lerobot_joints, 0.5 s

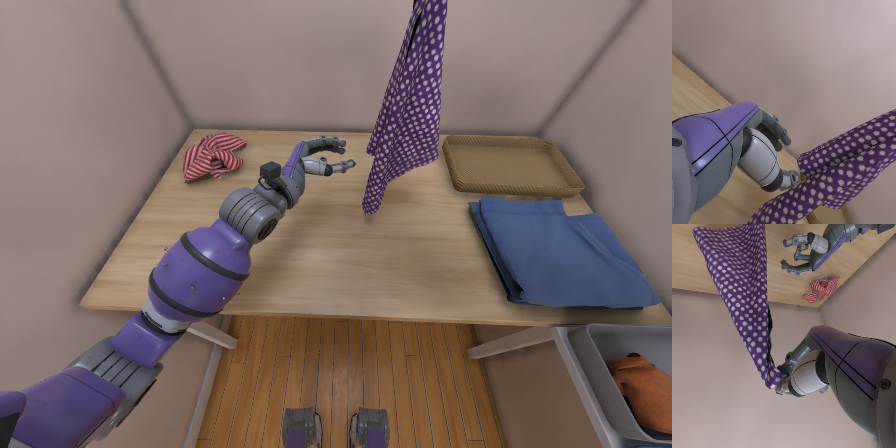R joints 130 44 -74 124 50 -77 -69, 558 -100 1304, 98 -17 14, 22 62 -76, 0, tips 12 41 125, 24 48 125, 5 52 126, -10 43 55. L joints 41 24 -32 114 14 -31 101, 545 -15 1006, 33 -93 -15, -94 -34 1, 38, tips 15 -21 124, 24 -73 125, 6 -74 126, -10 -41 66. Torso joints 443. Base. Head 0 54. Camera 154 0 1317, 58 0 -81, 0 -100 0
{"right_j1.pos": 130.1, "right_j2.pos": 44.4, "right_j3.pos": -74.4, "right_j4.pos": 123.8, "right_j5.pos": 50.0, "right_j6.pos": -77.1, "right_j7.pos": -68.6, "right_grip.pos": 0, "right_thumb_x.pos": 12.2, "right_thumb_y.pos": 40.6, "right_thumb_z.pos": 125.4, "right_index_x.pos": 23.8, "right_index_y.pos": 48.2, "right_index_z.pos": 125.1, "right_middle_x.pos": 5.3, "right_middle_y.pos": 52.3, "right_middle_z.pos": 126.4, "right_ring_x.pos": -10.0, "right_ring_y.pos": 42.8, "right_ring_z.pos": 55.5, "left_j1.pos": 40.5, "left_j2.pos": 23.9, "left_j3.pos": -32.3, "left_j4.pos": 114.4, "left_j5.pos": 14.1, "left_j6.pos": -31.0, "left_j7.pos": 101.0, "left_grip.pos": 39, "left_thumb_x.pos": 15.2, "left_thumb_y.pos": -20.9, "left_thumb_z.pos": 124.0, "left_index_x.pos": 24.3, "left_index_y.pos": -73.3, "left_index_z.pos": 125.2, "left_middle_x.pos": 6.1, "left_middle_y.pos": -73.6, "left_middle_z.pos": 125.9, "left_ring_x.pos": -9.9, "left_ring_y.pos": -40.5, "left_ring_z.pos": 66.4, "t1.pos": 443.1, "forward.pos": 0.0, "left.pos": 0.0, "turn_left.pos": 0.0, "pan.pos": 0.1, "tilt.pos": 54.5}

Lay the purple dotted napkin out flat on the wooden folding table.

{"right_j1.pos": 130.1, "right_j2.pos": 44.4, "right_j3.pos": -74.4, "right_j4.pos": 123.8, "right_j5.pos": 50.0, "right_j6.pos": -77.1, "right_j7.pos": -68.6, "right_grip.pos": 0, "right_thumb_x.pos": 17.3, "right_thumb_y.pos": 61.9, "right_thumb_z.pos": 117.7, "right_index_x.pos": 20.6, "right_index_y.pos": 38.9, "right_index_z.pos": 121.5, "right_middle_x.pos": 5.1, "right_middle_y.pos": 41.3, "right_middle_z.pos": 120.5, "right_ring_x.pos": -10.0, "right_ring_y.pos": 42.8, "right_ring_z.pos": 55.4, "left_j1.pos": 49.2, "left_j2.pos": 26.4, "left_j3.pos": -38.6, "left_j4.pos": 106.8, "left_j5.pos": 23.9, "left_j6.pos": -24.3, "left_j7.pos": 98.5, "left_grip.pos": 39, "left_thumb_x.pos": 15.3, "left_thumb_y.pos": -20.7, "left_thumb_z.pos": 124.0, "left_index_x.pos": 23.3, "left_index_y.pos": -73.2, "left_index_z.pos": 125.1, "left_middle_x.pos": 6.2, "left_middle_y.pos": -73.6, "left_middle_z.pos": 124.8, "left_ring_x.pos": -9.9, "left_ring_y.pos": -40.6, "left_ring_z.pos": 66.6, "t1.pos": 443.1, "forward.pos": 0.0, "left.pos": 0.0, "turn_left.pos": 0.0, "pan.pos": 0.0, "tilt.pos": 54.5}
